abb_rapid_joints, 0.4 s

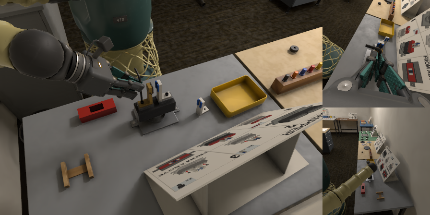R joints 120 48 70 107 -37 -55 -52, 691 -47 163, -6 70 -71, 100 10 1, 5. Torso joints 464. Camera 1069 -88 601, -55 17 -81, 30 96 0
MoveAbsJ [119.9,47.5,70.3,106.6,-37.1,-55.3,-51.9], vmax, fine, tool0;
g_MoveTo 4.8;
Set_torso [463.6];

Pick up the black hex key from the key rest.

MoveAbsJ [119.7,47.4,70.1,106.5,-37.2,-55.1,-52.1], vmax, fine, tool0;
g_MoveTo 0.0;
